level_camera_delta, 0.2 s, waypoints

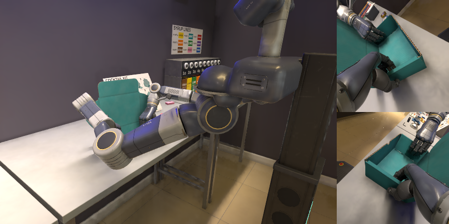R -68 451 1030, 21 97 -14, -58 1 -82, 3, tips 15 36 124, 21 55 126, 4 54 125, -13 51 121, -27 51 108. L -233 444 857, -4 100 1, -66 -2 -76, 30, tips 15 -25 124, 21 -70 125, 4 -71 125, -12 -74 122, -28 -69 109. Base. Camera 1368, 1 31 95, 100 -4 0

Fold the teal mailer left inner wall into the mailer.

R501507501500500499497t496532485i497475487m500495498r501497498l500500500 L496503498496500501493t500497499i500504499m500503499r500500500l500502500
